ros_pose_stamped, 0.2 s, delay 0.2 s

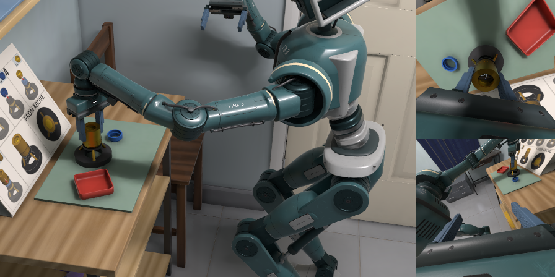R 362 -96 223, -8 92 -38, 99 4 -11, 110. L 571 416 91, 0 0 -100, 41 91 0, 50. Base. Camera -174 1726 1090, 25 -79 -56, -95 -31 2
right_pose: {position: {x: 0.3618, y: -0.0957, z: 0.2229}, orientation: {x: -0.599, y: -0.576, z: -0.350, w: 0.431}}
right_gripper: {position: 0.1100}
left_pose: {position: {x: 0.5708, y: 0.4156, z: 0.0912}, orientation: {x: 0.208, y: 0.978, z: 0.001, w: 0.001}}
left_gripper: {position: 0.0498}
base: {forward: 0.0000, left: 0.0000, turn_left: 0.000}

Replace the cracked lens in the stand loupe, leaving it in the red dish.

right_pose: {position: {x: 0.3618, y: -0.0958, z: 0.2231}, orientation: {x: -0.599, y: -0.576, z: -0.350, w: 0.431}}
left_pose: {position: {x: 0.5714, y: 0.4157, z: 0.0971}, orientation: {x: 0.205, y: 0.979, z: 0.001, w: 0.002}}
left_gripper: {position: 0.0400}
base: {forward: -0.0001, left: 0.0000, turn_left: 0.000}
